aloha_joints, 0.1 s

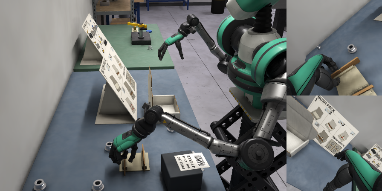R joints -13 35 52 143 61 -104 4, 306 -394 188, 0 0 -100, 100 0 0, 96, tips 15 -12 123, 21 106 124, 4 106 125, -13 107 122, -28 104 102. L joints 33 36 -27 99 28 -74 28, 568 233 36, 0 0 -100, -100 1 0, 26, tips 15 -26 124, 24 -67 125, 6 -67 125, -10 -40 66, -21 -39 59. Torso joints 288. Base. Camera 548 1037 717, -5 -88 -47, -100 6 -1
[0.577, 0.633, -0.479, 1.721, 0.494, -1.288, 0.484, 0.27, 0.015, -0.026, 0.124, 0.024, -0.067, 0.125, 0.006, -0.067, 0.125, -0.010, -0.040, 0.066, -0.021, -0.039, 0.059, -0.226, 0.608, 0.907, 2.503, 1.058, -1.812, 0.076, 1.00, 0.015, -0.012, 0.123, 0.021, 0.106, 0.124, 0.004, 0.106, 0.125, -0.013, 0.107, 0.122, -0.028, 0.104, 0.102, 0.288, 0.000, 0.000, 0.000]

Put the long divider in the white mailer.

[0.576, 0.633, -0.478, 1.722, 0.494, -1.288, 0.484, 0.26, 0.015, -0.028, 0.125, 0.023, -0.066, 0.125, 0.006, -0.066, 0.125, -0.010, -0.040, 0.066, -0.021, -0.039, 0.060, -0.226, 0.608, 0.908, 2.503, 1.058, -1.812, 0.075, 1.00, 0.015, -0.012, 0.123, 0.021, 0.106, 0.124, 0.004, 0.106, 0.125, -0.013, 0.107, 0.122, -0.028, 0.104, 0.102, 0.288, 0.000, 0.000, 0.000]
